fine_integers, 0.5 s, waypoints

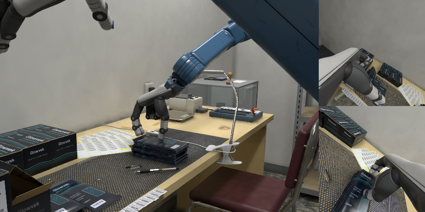R 612 -525 76, 4 -4 -100, 73 -69 6, 69, tips 21 21 177, 34 111 178, 9 112 178, -14 57 93, -31 56 85. L 859 19 431, -4 -80 -60, -100 1 5, 136, tips 21 15 175, 30 -148 177, 6 -149 178, -18 -150 173, -40 -147 146. Camera 798 593 404, -19 -96 -20, -98 19 0
61155,-52454,7577,28366,12219,391,6894,2142,2114,17680,3369,11120,17788,913,11156,17819,-1368,5690,9346,-3054,5568,8453,85918,1942,43098,16635,-16342,7799,13630,2132,1544,17530,2994,-14844,17698,563,-14897,17792,-1783,-14994,17260,-3988,-14702,14587

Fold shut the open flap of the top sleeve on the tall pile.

61727,-53015,7192,28733,12376,82,6783,2145,2180,17705,3367,11140,17790,909,11159,17815,-1374,5699,9278,-3021,5563,8450,85939,1915,43096,16637,-16343,7803,13630,2131,1543,17530,2995,-14843,17699,563,-14896,17792,-1783,-14994,17260,-3989,-14702,14587
